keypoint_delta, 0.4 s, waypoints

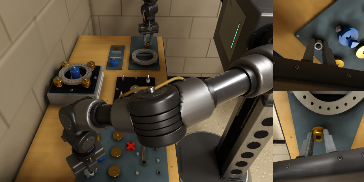R 71 689 1176, -1 100 0, -98 -1 -22, 25. L -157 711 357, 0 100 0, 77 0 63, 19. Base. Camera 727, 0 68 73, 100 0 0

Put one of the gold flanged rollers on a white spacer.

R499465473476500494524501504 L501500500485500488514500512 B500500500
